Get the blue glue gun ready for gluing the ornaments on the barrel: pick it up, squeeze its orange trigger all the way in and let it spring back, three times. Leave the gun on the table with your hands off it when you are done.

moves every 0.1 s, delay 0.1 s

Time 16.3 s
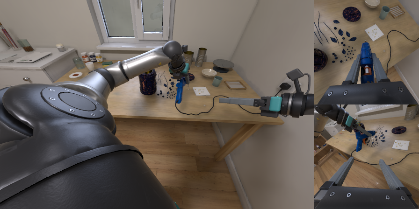C545 R568572328440547565580538546080e579571232 L537582376539581544588482456032e452552330

L470504515501483505500
L472505514501483505500
L473507513501483505500
L474509512501483504500
L476511511501483504500
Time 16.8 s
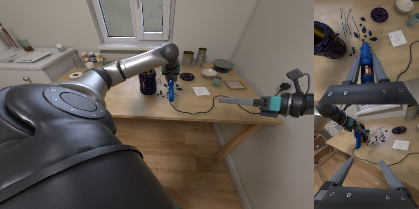C545 R568572328440547565580538546080e579571232 L521585384515583554599490487032e449551329

L478514511500482505500
L480518509500483505500
L481523508501484505500
L485530505501487504500
L490534503501492502500
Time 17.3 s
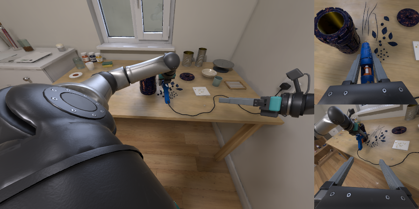C545 R568572328440547565580538546080e579571232 L509595390490582556598499519032e453555329

L495528502501496501500
L498520500
L500513500
L500509500
hold
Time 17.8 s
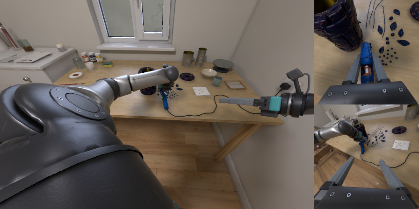C545 R568572328440547565580538546080e579571232 L507608391486581556597500524032e454560327

L501502499
hold
hold
L500502499500500499520
hold
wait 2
